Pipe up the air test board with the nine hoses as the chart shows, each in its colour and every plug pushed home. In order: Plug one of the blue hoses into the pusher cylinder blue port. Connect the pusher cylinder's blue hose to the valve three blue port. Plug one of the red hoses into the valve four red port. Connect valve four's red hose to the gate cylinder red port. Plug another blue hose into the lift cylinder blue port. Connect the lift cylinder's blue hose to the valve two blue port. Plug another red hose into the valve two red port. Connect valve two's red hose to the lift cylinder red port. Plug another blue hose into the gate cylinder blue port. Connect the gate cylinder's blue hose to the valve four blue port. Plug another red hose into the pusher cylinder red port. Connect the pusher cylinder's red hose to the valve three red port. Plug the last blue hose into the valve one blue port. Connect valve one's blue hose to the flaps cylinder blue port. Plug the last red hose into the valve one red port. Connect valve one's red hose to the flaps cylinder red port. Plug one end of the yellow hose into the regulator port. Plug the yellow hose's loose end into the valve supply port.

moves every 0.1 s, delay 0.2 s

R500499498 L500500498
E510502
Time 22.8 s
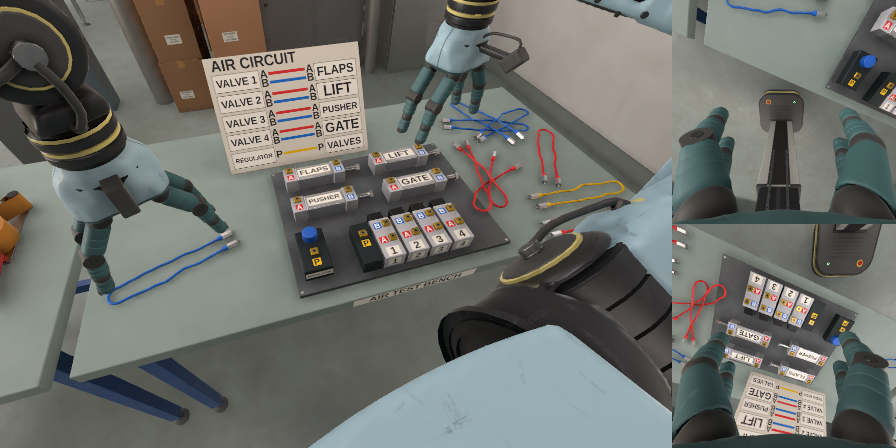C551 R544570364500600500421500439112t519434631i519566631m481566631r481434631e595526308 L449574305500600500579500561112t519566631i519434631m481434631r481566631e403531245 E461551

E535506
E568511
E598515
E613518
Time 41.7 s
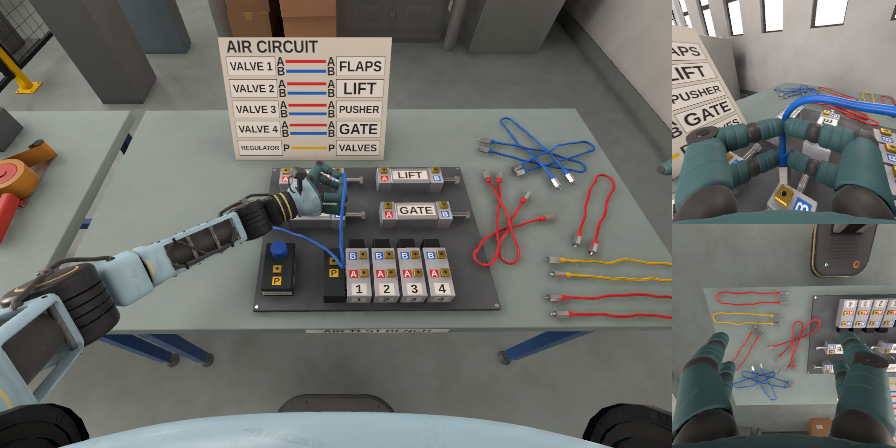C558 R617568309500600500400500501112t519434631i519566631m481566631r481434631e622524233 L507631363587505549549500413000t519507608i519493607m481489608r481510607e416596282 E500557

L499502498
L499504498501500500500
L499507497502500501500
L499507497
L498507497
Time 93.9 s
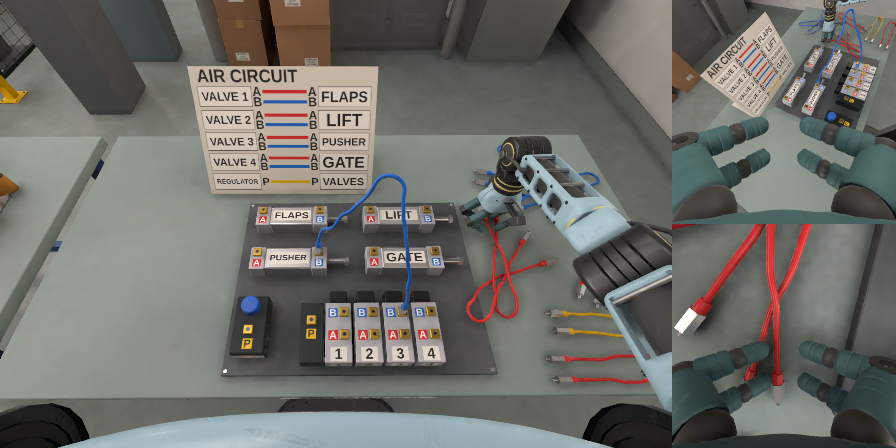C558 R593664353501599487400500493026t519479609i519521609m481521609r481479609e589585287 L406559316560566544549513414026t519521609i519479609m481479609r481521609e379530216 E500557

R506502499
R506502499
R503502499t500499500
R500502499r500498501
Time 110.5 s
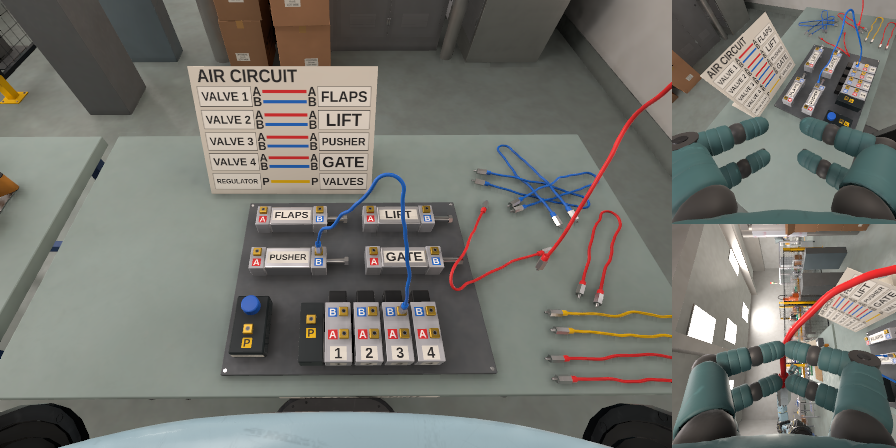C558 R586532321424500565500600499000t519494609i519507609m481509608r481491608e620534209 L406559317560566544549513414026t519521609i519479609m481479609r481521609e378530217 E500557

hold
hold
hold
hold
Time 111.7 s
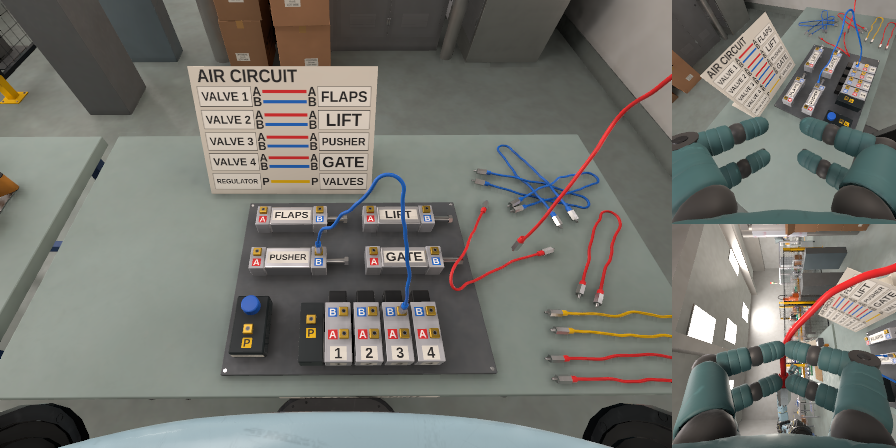C558 R586532321424500565500600499000t519494609i519507609m481509608r481491608e620534209 L406559317560566544549513414026t519521609i519479609m481479609r481521609e378530217 E500557

hold
hold
hold
hold
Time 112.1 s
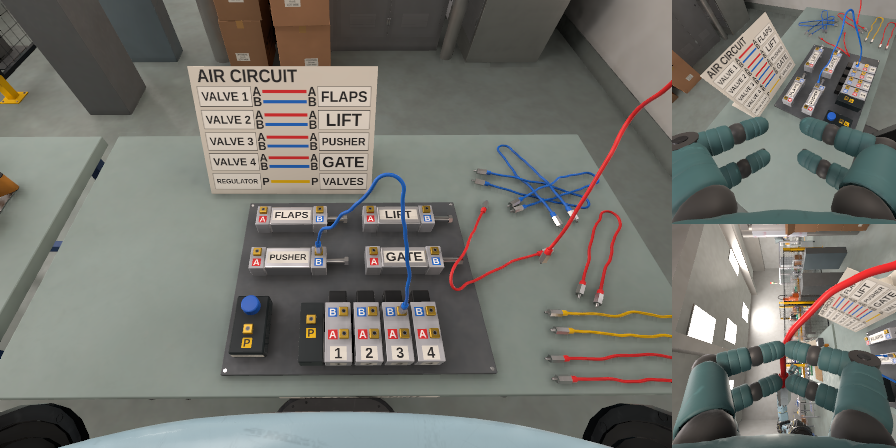C558 R586532321424500565500600499000t519494609i519507609m481509608r481491608e620534209 L406559317560566544549513414026t519521609i519479609m481479609r481521609e378530217 E500557

hold
hold
hold
hold
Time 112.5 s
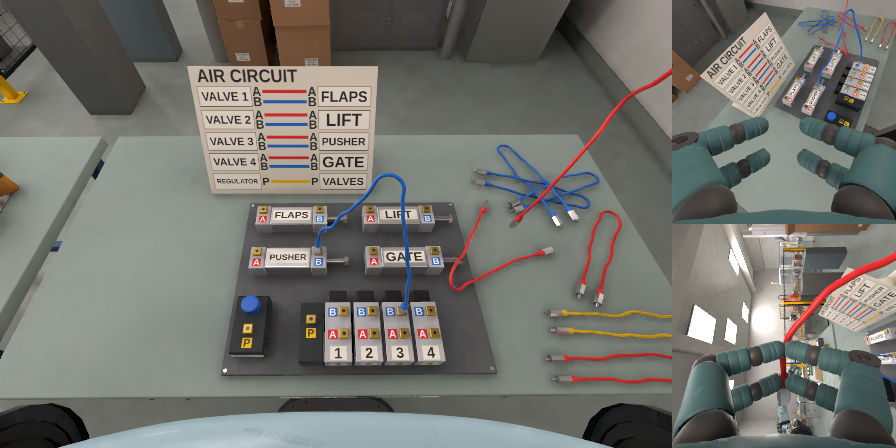C558 R586532321424500565500600499000t519494609i519507609m481509608r481491608e620534209 L406559317560566544549513414026t519521609i519479609m481479609r481521609e378530217 E500557

hold
hold
hold
hold
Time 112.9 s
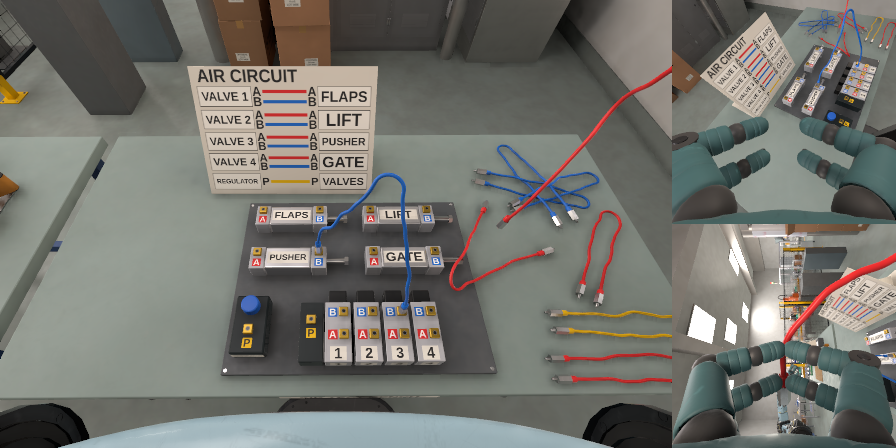C558 R586532321424500565500600499000t519494609i519507609m481509608r481491608e620534209 L406559317560566544549513414026t519521609i519479609m481479609r481521609e378530217 E500557

hold
hold
hold
hold
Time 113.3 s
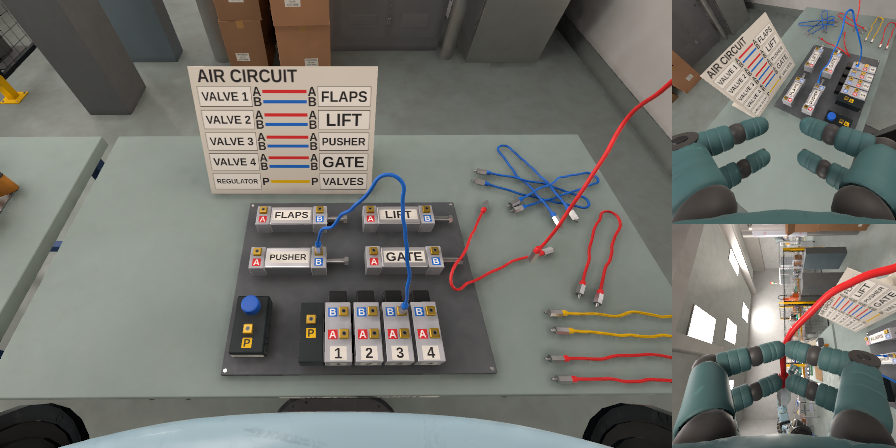C558 R586532321424500565500600499000t519494609i519507609m481509608r481491608e620534209 L406559317560566544549513414026t519521609i519479609m481479609r481521609e378530217 E500557

hold
hold
hold
hold
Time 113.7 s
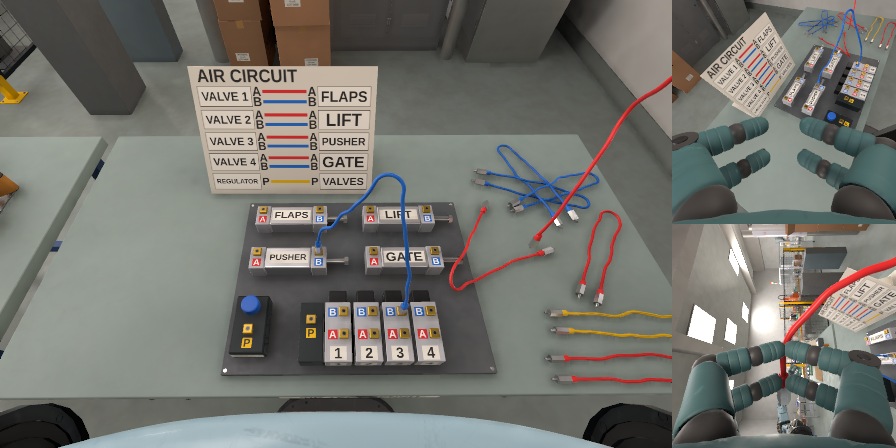C558 R586532321424500565500600499000t519494609i519507609m481509608r481491608e620534209 L406559317560566544549513414026t519521609i519479609m481479609r481521609e378530217 E500557

hold
hold
hold
hold
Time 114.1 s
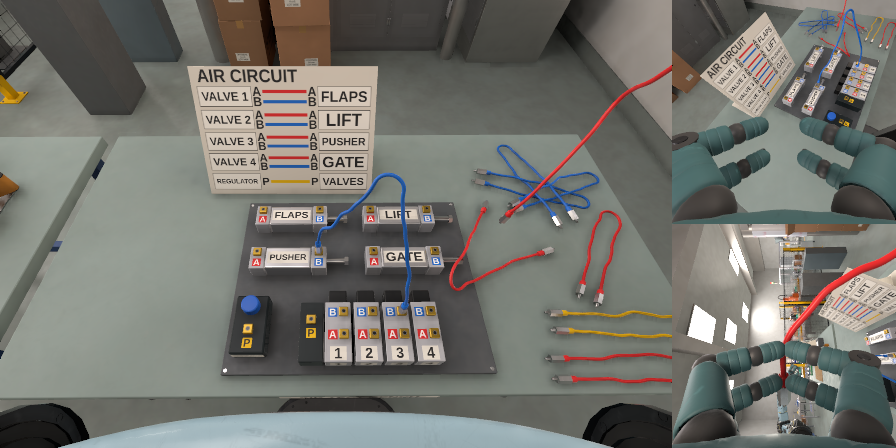C558 R586532321424500565500600499000t519494609i519507610m481509608r481491608e620534209 L406559317560566544549513414026t519521609i519479609m481479609r481521609e378530217 E500557

hold
Re501504500
Re503513500
Re504518500
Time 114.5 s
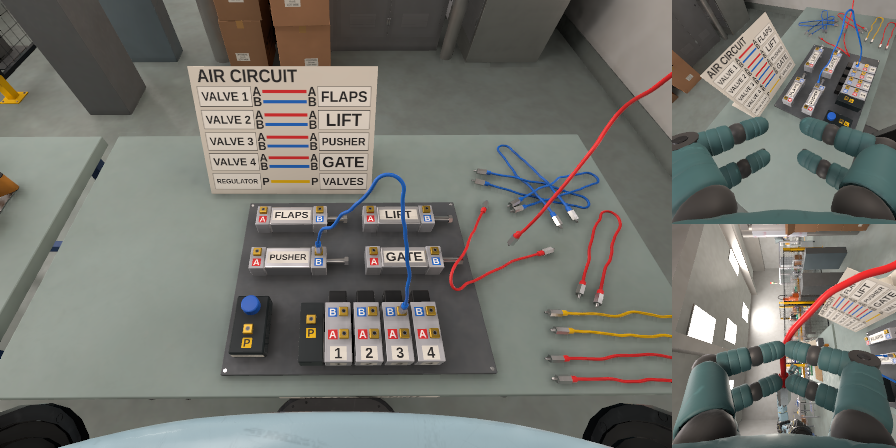C558 R586532321424500565500600499000t519494609i519508610m481509608r481491608e620534209 L406559317560566544549513414026t519521609i519479609m481479609r481521609e378530217 E500557

R501499499e504520500
R510500493e501517496
R523502484
R535506474
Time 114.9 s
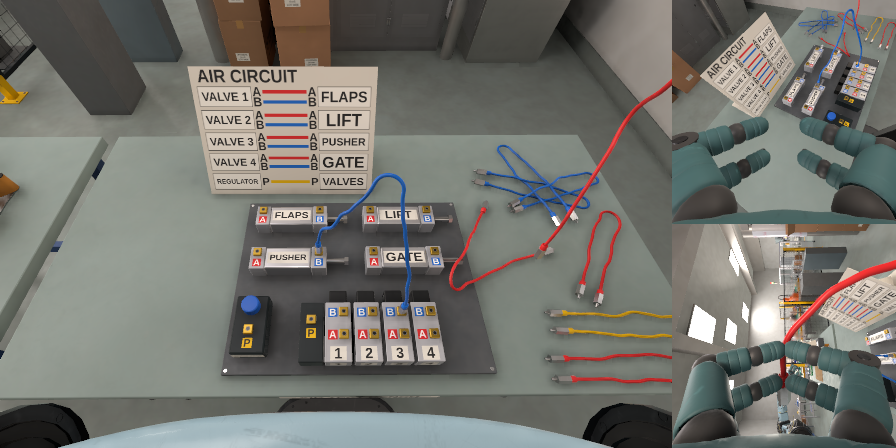C558 R586532320424500565500600499000t519494609i519508610m481509608r481491608e621540209 L406559317560566544549513414026t519521609i519479609m481479609r481521609e378530217 E500557

R543511468
R540523470499500500500
R532537475497499499500
R519549483490498498500
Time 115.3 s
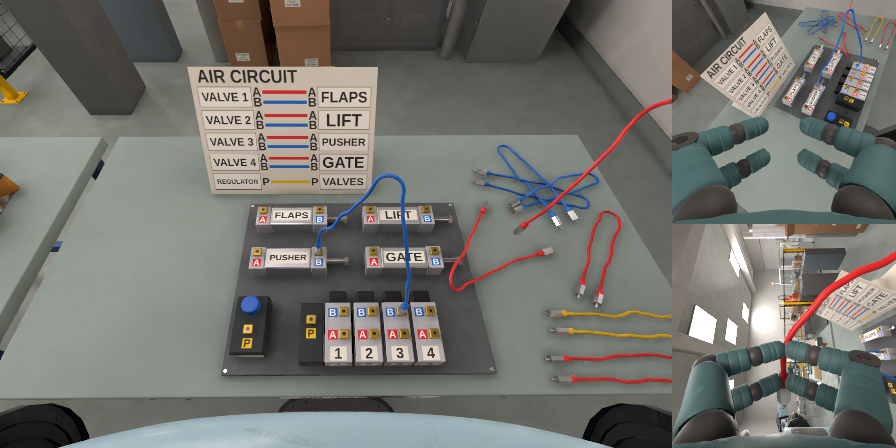C558 R596534313424500565500600499000t519494609i519508610m481509608r481491608e619543204 L406559317560566544549513414026t519521609i519479609m481479609r481521609e378530217 E500557

R506555490481497496500
R496558493473496493500
R490559494469496490500
R487558492467495487500
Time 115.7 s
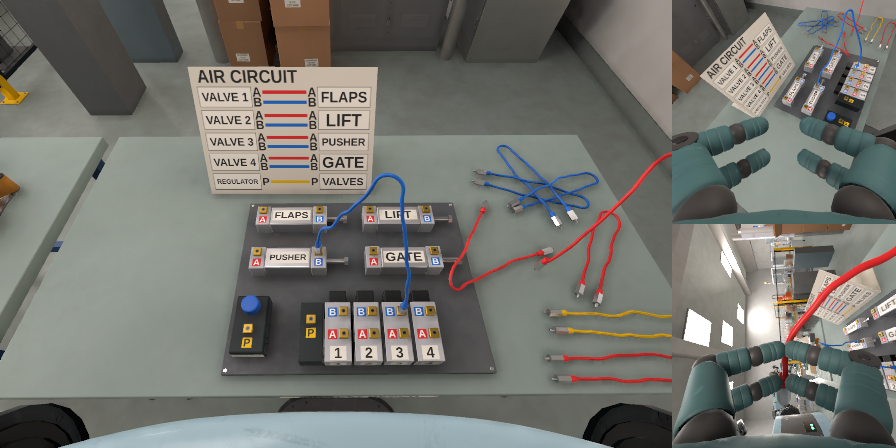C558 R604549307423507564501599490000t519494609i519508610m481509608r481491608e617542201 L406559317560566544549513414026t519521609i519479609m481479609r481521609e378530217 E500557

R484557491466495485500
R482556490467496482500
R481556489468496479500
R480555488470497475500
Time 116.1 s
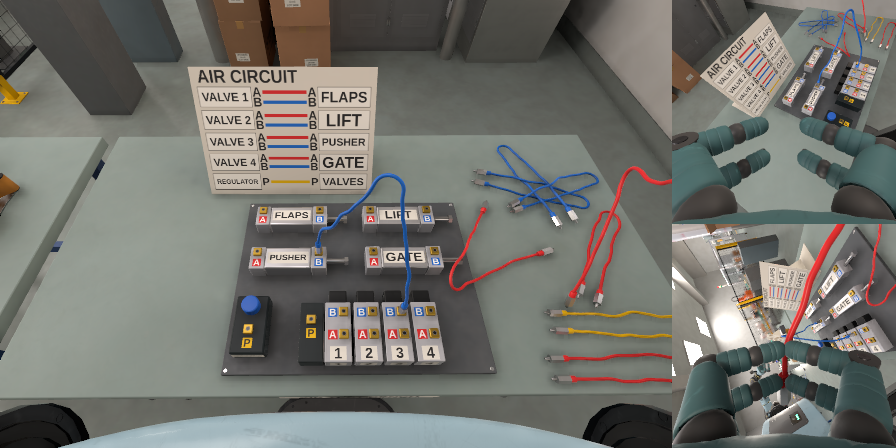C558 R600570304423539551514588454000t519494609i519508610m481509608r481491608e618534205 L406559317560566544549513414026t519521609i519479609m481479609r481521609e378530217 E500557

R479554487472497472500
R477554487476498470500
R477554486480499469500
R476553486484500469500e504488538
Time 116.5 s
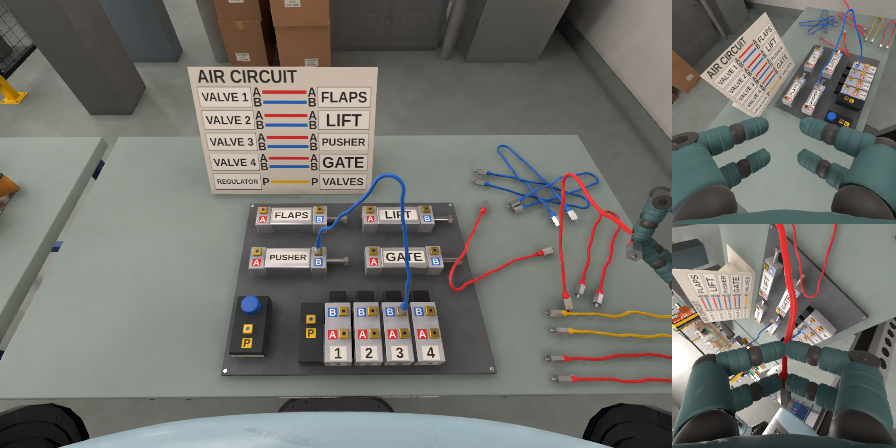C558 R594591300437573526536558427000t519494609i519508610m481509608r481491608e619526213 L406559317560566544549513414026t519521609i519479609m481479609r481521609e378530217 E500557

R476552487488500471500
R477552488492501474500m500490492r500511491
R478553490495502477500t500510492i500485487r500508494
R478554491497503481500
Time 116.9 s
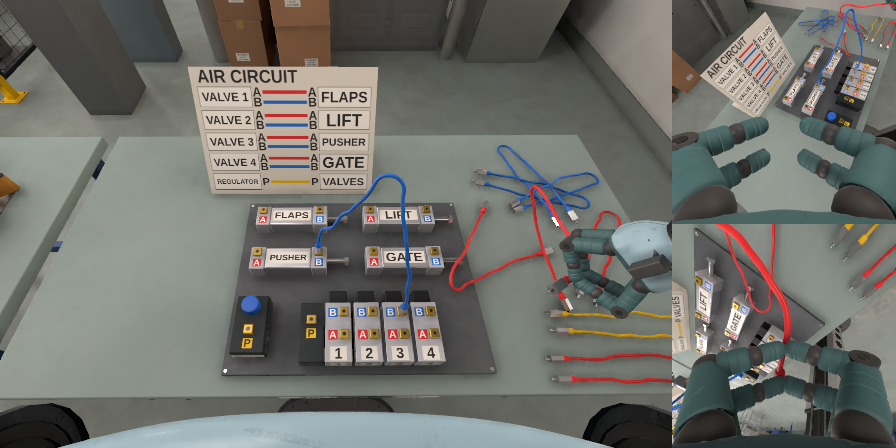C558 R586610295467594507552524418000t519494609i519508610m481505605r481495605e621521226 L406559317560566544549513414026t519521609i519479609m481479609r481521609e379530217 E500557

R477554491499503484500
R476553489500503488500
R473552487500503491500
R475553486500502494500
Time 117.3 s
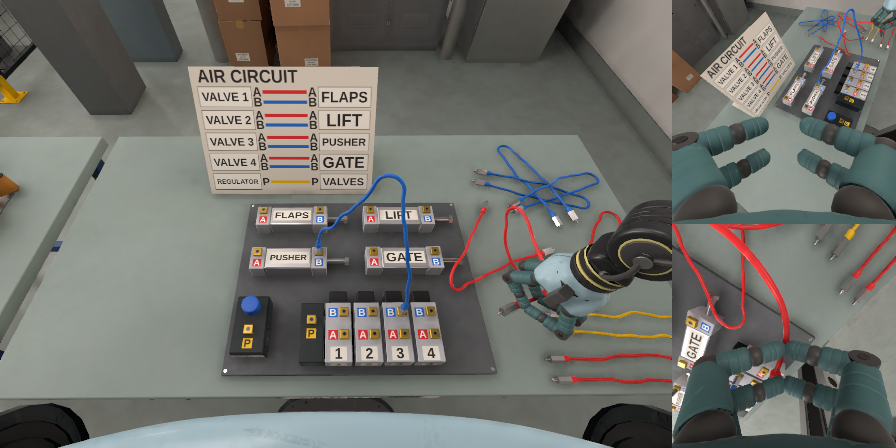C558 R579629292490600501554506416000t519494609i519508610m481505605r481495605e626536241 L406559317560566544549513414026t519521609i519479609m481479609r481521609e379530216 E500557

R480555488500501495500e487575496
R487553492e486555497
R494548495
R498535498
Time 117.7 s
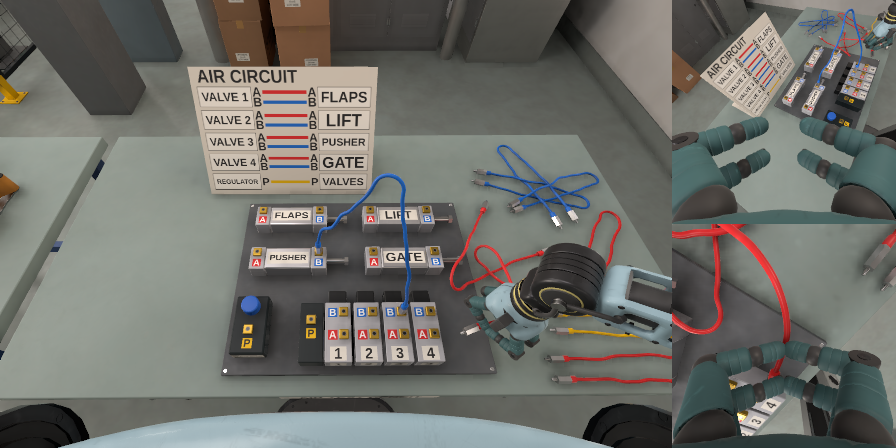C558 R570648288499600500552501415000t519495609i519508610m481505605r481495605e625566241 L406559317560566544549513414026t519521609i519479609m481479609r481521609e379530217 E500557

R500522498
R501510498
Rt500508494i500487490m500495497r500506496
Rr500505497
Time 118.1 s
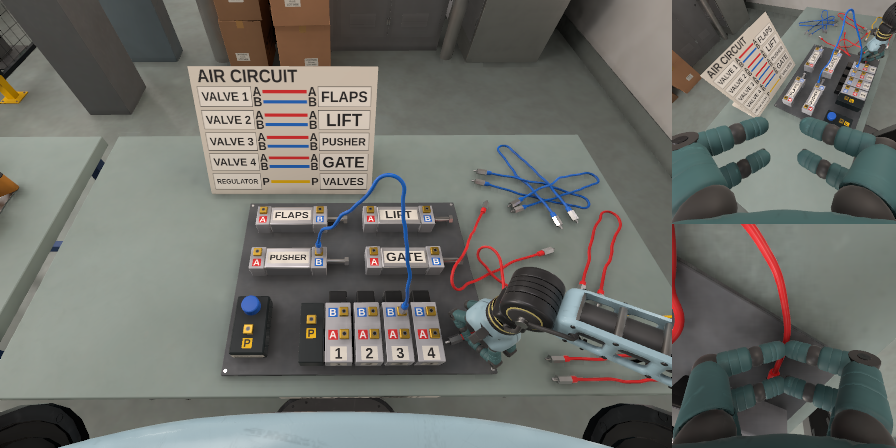C558 R569661287500600500552500415000t519495609i519508610m481505605r481495605e622577240 L406559317560566544549513414026t519521609i519479609m481479609r481521609e379530216 E500557

Ri500486489m500494496r500506497
Rt500510492i500485487m500492494r500507495
Ri500484487
hold
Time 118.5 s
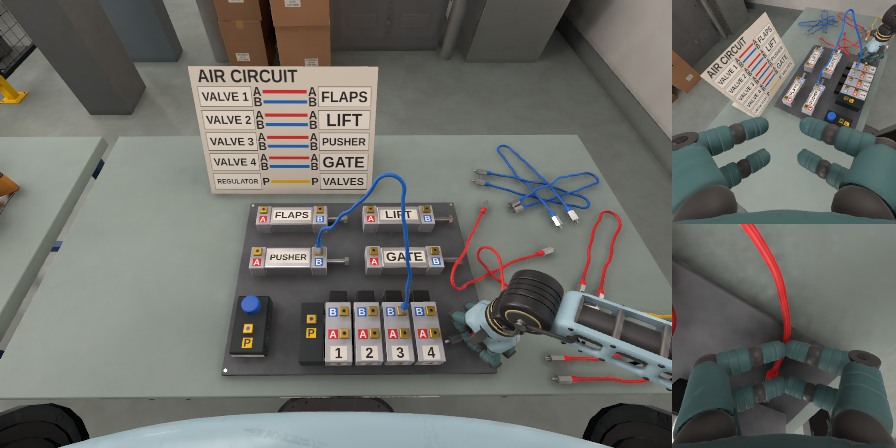C558 R569662287500600500552500415000t519494609i519508610m481506605r481495605e622577240 L406559317560566544549513414026t519521609i519479609m481479609r481521609e379530217 E500557

R500498500t500507494i500487489m500495496r500505497
R500492499t500497497i500498495m500503500r500496501
R500489500500504500500t500488500i500510499m500513504r500487504
R501490501500510500500t500486501i500514500m500515504r500485504
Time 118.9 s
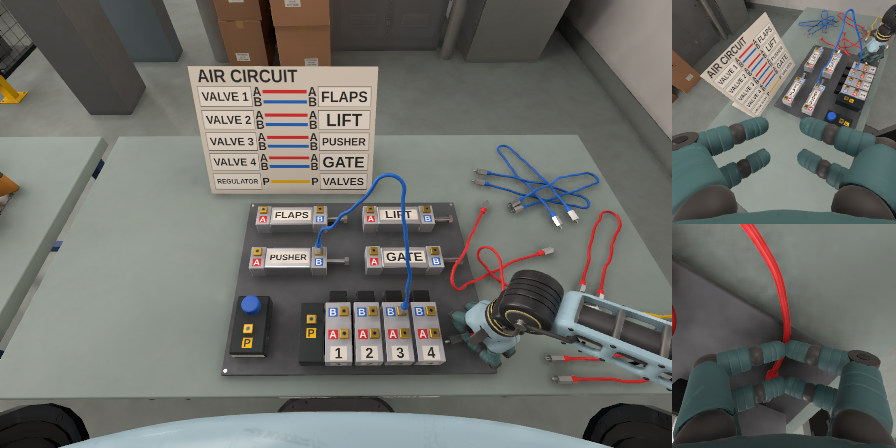C558 R569662287500600500552500415000t519494609i519507610m481506605r481495605e622577240 L406559317560566544549513414026t519521609i519479609m481479609r481521609e379530217 E500557

R502493501499516500500t500488501i500513501r500488503
R502495501499519500500t500494500m500506501
R502495501500520500500t500498500i500503500
R502495501500519500500
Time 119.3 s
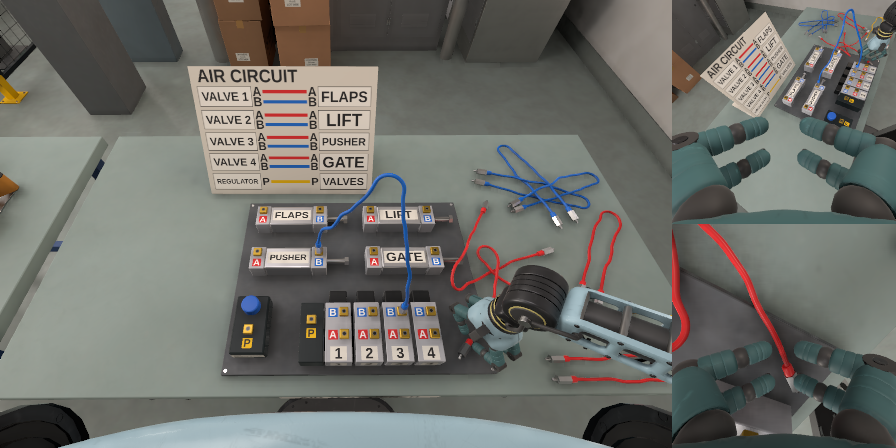C558 R569659287500600500544500410022t519481609i519518609m481519609r481482609e622575240 L406559317560566544549513414026t519521609i519479609m481479609r481521609e379530217 E500557

R501496501500515500500
hold
hold
R501500499500501500500
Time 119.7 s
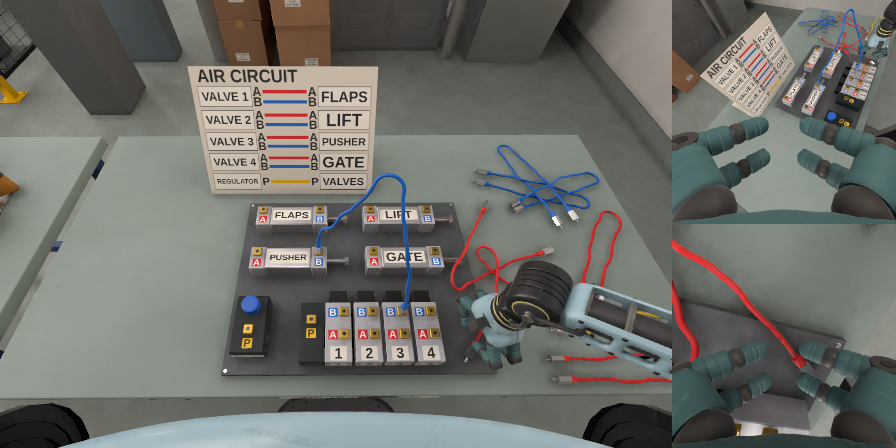C558 R569657288500600500523500403027t519478609i519521609m481521609r481479609e623575240 L406559317560566544549513414026t519521609i519479609m481479609r481521609e379530217 E500557

hold
hold
hold
R501499499501493500500
R502498498501486499500
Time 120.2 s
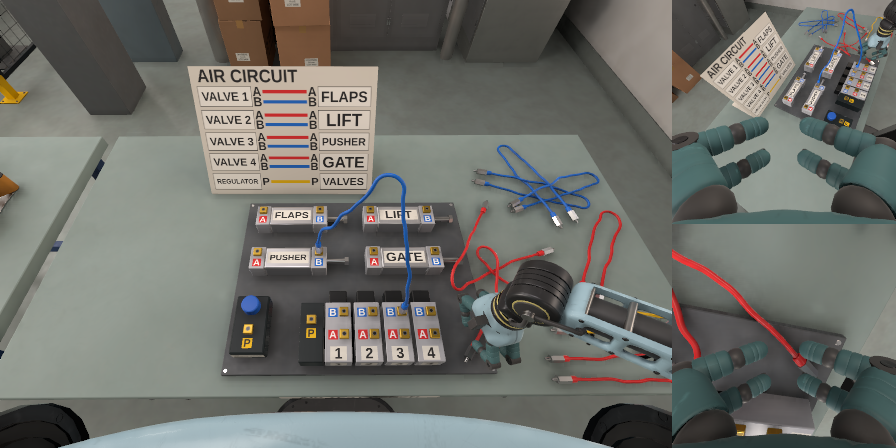C558 R570657288500600500520500402027t519478609i519521609m481521609r481479609e623575240 L406559317560566544549513414026t519521609i519479609m481479609r481521609e379530217 E500557

R502498498501481499500
R502498498501480498500
R503498498501479498500
R503498498502479498500
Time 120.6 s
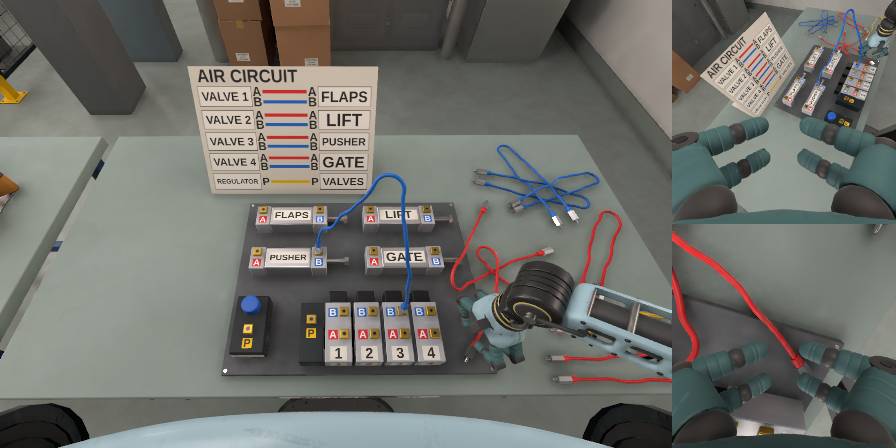C558 R570657288501600500532500405027t519478609i519521609m481521609r481479609e623574240 L406559317560566544549513414026t519521609i519479609m481479609r481521609e379530217 E500557

R503498497502479499500
R502499497501480499500
R503499497501480498500
R503500498501481498500
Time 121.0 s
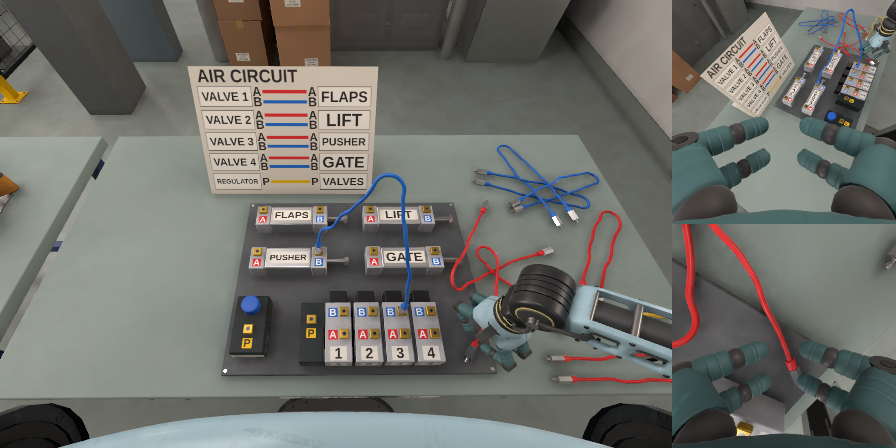C558 R571656287503600503555501416027t519478609i519521609m481521609r481479609e624572241 L406559317560566544549513414026t519521609i519479609m481479609r481521609e379530217 E500557

R503505498501486499500
R502512499
R501514499
R501513500
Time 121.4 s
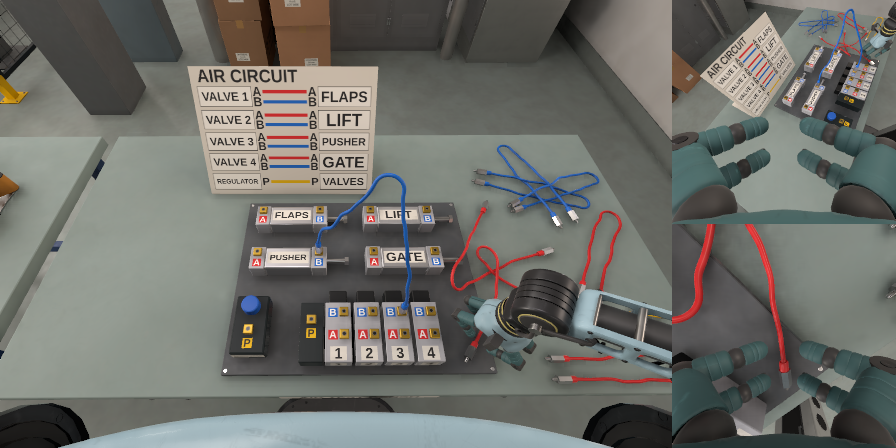C558 R572656287504600504572500430027t519478609i519521609m481521609r481479609e624571241 L406559317560566544549513414026t519521609i519479609m481479609r481521609e379530217 E500557

R500510500
R501508500
hold
hold
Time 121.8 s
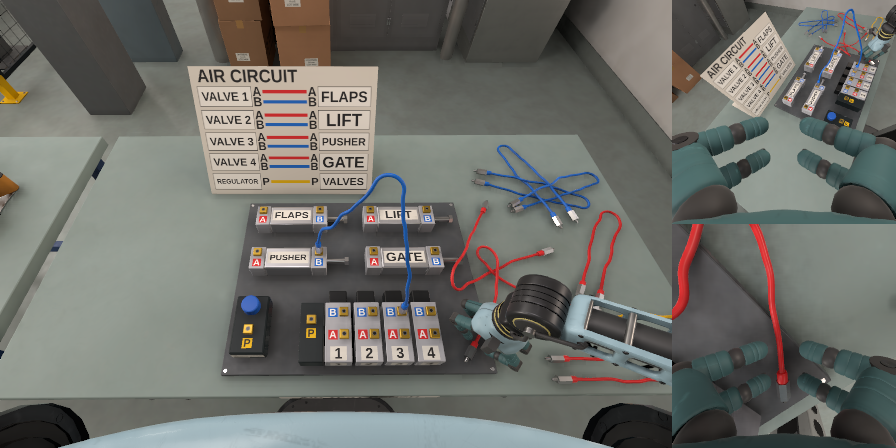C558 R572661287504600504573500432027t519478609i519521609m481521609r481479609e623573240 L406559317560566544549513414026t519521609i519479609m481479609r481521609e379530217 E500557

hold
R500500499
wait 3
R499504500498497501500
R497507500497495503500
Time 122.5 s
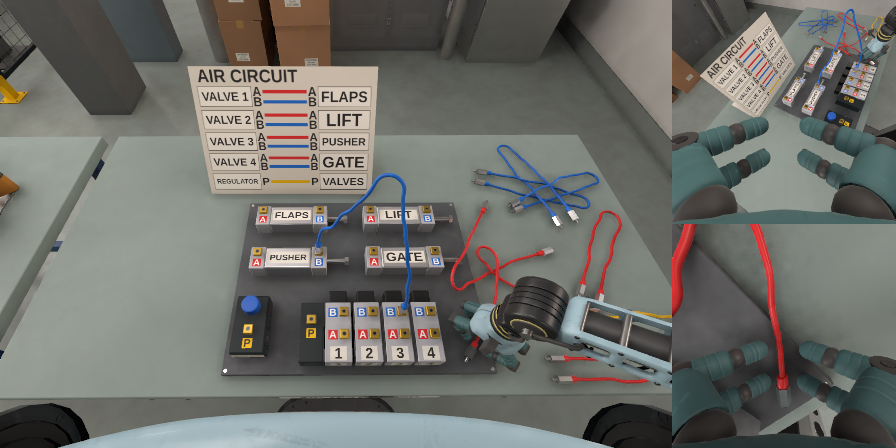C558 R572662287504600505573500432027t519478609i519521609m481521609r481479609e623574240 L406559317560566544549513414026t519521609i519479609m481479609r481521609e379530217 E500557

R497507500497495503500
hold
hold
Rm500501502
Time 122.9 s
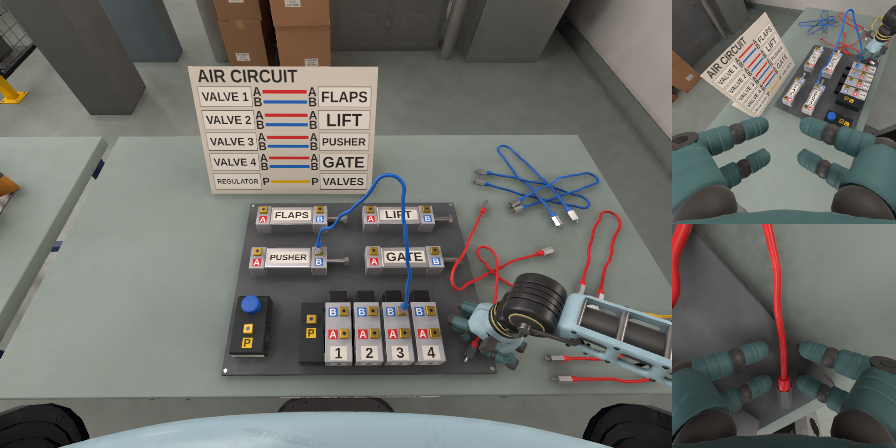C558 R571663287501600502576500435026t519479609i519521609m481520608r481480608e622575241 L406559317560566544549513414026t519521609i519479609m481479609r481521609e379530217 E500557

Rr500498502
hold
Rt500504501i500495500m500497502r500504502
R500503499500500499500r500504501
Rt500505500i500497500m500496501r500504501
Rt500505500i500500499m500496501r500504501
Rt500505500m500496501r500504501
